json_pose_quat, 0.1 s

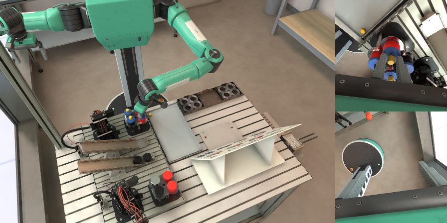R 295 -449 1169, -1 -1 -100, 0 -100 1, 110. L 553 8 946, -17 -20 -97, 77 -64 -1, 21. Base. Camera 1331 -14 1926, -61 12 -78, 21 98 -1
{"right": {"position": [0.295, -0.449, 1.169], "rotation": [0.004, 1.000, 0.000, -0.006], "gripper": 0.110}, "left": {"position": [0.553, 0.008, 0.946], "rotation": [0.052, 0.898, 0.420, -0.120], "gripper": 0.021}, "base": [0.000, 0.000, 0.000]}

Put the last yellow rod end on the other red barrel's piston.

{"left": {"position": [0.552, 0.008, 0.957], "rotation": [0.052, 0.896, 0.424, -0.120]}}
